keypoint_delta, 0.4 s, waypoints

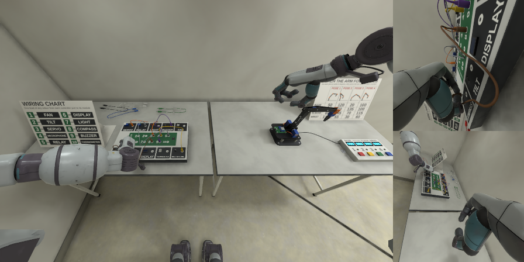R 370 349 429, 0 100 0, -82 0 57, 9, tips 24 37 133, 26 79 136, 9 54 93. L -457 673 412, -80 58 12, -9 8 -99, 0, tips 23 -43 134, 27 -69 137, 8 -56 79. Base. Head 0 51. Camera 740, 0 78 63, 100 0 0

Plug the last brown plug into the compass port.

R500500500t500500500i500500500m500500499 L501505500500500495501500504t502493497i501507496m500500500 B500500500 E500499
